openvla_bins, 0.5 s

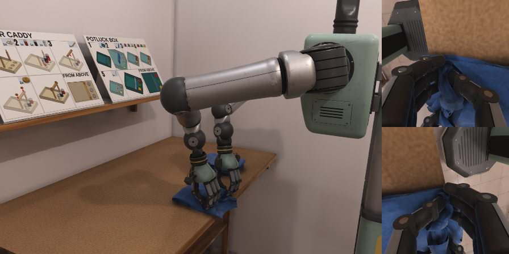R 140 246 1330, 7 100 2, 81 -5 -58, 2, tips 0 -8 144, 23 7 146, 0 12 148, -23 8 146. L 57 266 1224, 19 96 18, -79 4 62, 5, tips 0 11 144, 23 -9 146, 0 -12 147, -23 -10 146. Base. Camera 1363, 4 -97 -22

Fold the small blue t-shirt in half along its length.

137 127 122 127 128 127 32 128 123 129 128 132 128 128 133 129 128 132 128 136 127 121 126 128 126 42 128 135 128 128 124 128 128 124 128 128 125 128 128 128 128
